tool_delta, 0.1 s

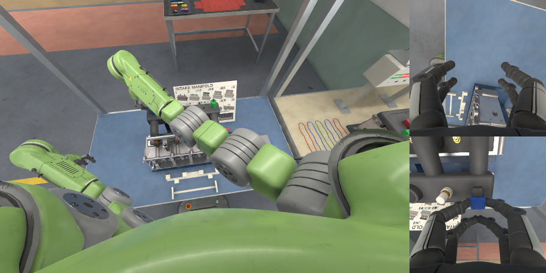R -269 575 467, -1 99 17, -99 1 -14, 19, tips 18 -17 146, 18 18 145, -18 5 143, -18 -5 143. L -551 700 162, 1 100 0, -32 0 95, 84, tips 18 50 146, 18 -50 147, -18 -50 147, -18 50 147. Base. Camera 936, 0 89 45, 100 0 0

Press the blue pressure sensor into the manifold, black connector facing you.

R499499502499499500485t500526486i500462479m500472482r500528482 L500500500500500500501t500500500i500500500m500500500r500500500 B500500500
